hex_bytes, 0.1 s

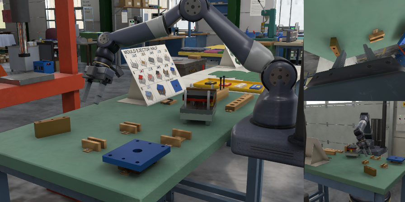R -225 274 1173, -29 87 -40, 80 -1 -59, 56. Base. Camera 1252, 0 23 97, 100 1 0

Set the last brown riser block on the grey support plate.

75F72989E8827C18DA7E1800800800
